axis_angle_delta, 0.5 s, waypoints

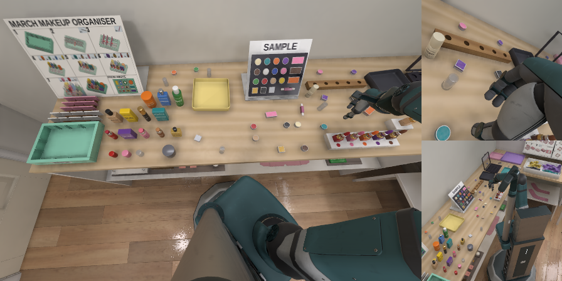R 577 130 122, 0 0 -100, 98 22 0, 37, tips 15 21 125, 21 73 125, 4 73 125. Base. Head 52 69. Camera -25 217 606, 23 28 -93, 78 -62 0

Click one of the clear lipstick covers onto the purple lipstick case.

position: 4.6 7.0 -2.4; rotation: 0.04 0.00 1.00 5.3; gripper: 3.8; thumb: 0.0 0.0 0.0; index: 0.0 -0.1 0.0; middle: 0.0 0.0 0.0
base: 0.0 0.0 0.0
